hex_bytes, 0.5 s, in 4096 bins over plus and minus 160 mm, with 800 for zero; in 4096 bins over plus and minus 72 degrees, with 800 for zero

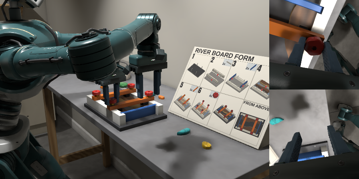R 37 273 859, 0 100 0, -84 0 -54, 51. L -97 366 1058, 0 100 0, -78 0 -62, 34. Base. Camera 456, -1 29 96, 100 2 0

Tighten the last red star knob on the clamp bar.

8008008008008008008867FB8058027FA7F98C9BC6800800800
